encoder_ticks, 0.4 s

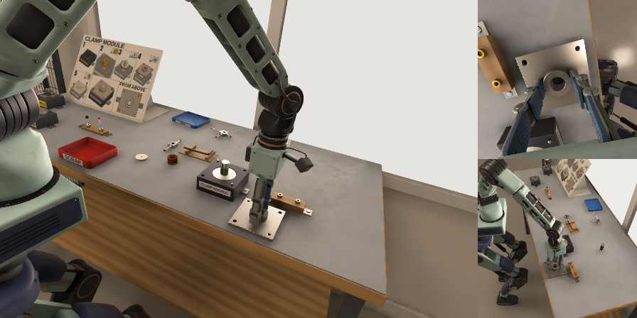R joints 64 38 25 103 -22 44 -127, 380 -347 33, 0 0 -100, -99 -16 0, 45. Torso joints 303. Base. Camera -116 -554 468, 76 43 -49, 54 -83 11
2777,2478,2335,3223,1798,2546,604,45,303,0,0,2048

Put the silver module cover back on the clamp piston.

2795,2416,2364,3212,1833,2615,582,36,304,0,0,2048
